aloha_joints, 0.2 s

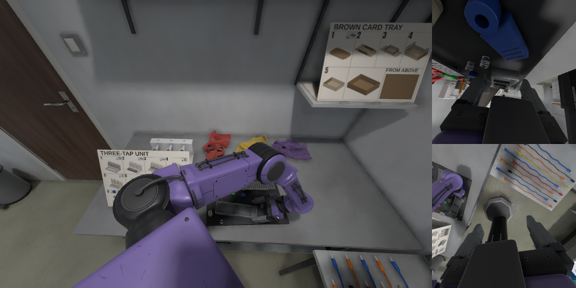R joints 168 33 40 112 -3 -99 76, 392 -162 492, 0 0 -100, 0 -100 0, 94. L joints 90 -9 17 61 -10 -93 24, 424 186 39, -50 50 -71, -70 -71 0, 76. Torso joints 825. Base. Head 53 45. Camera 99 65 783, 42 56 -71, 80 -60 0
[1.573, -0.153, 0.303, 1.066, -0.179, -1.630, 0.413, 0.81, 2.930, 0.580, 0.701, 1.957, -0.057, -1.720, 1.318, 1.00, 0.825, 0.000, 0.000, 0.000, 0.928, 0.791]

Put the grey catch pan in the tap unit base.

[1.576, -0.152, 0.303, 1.068, -0.178, -1.631, 0.414, 0.52, 2.930, 0.580, 0.701, 1.957, -0.056, -1.720, 1.318, 1.00, 0.825, 0.000, 0.000, 0.000, 0.927, 0.791]
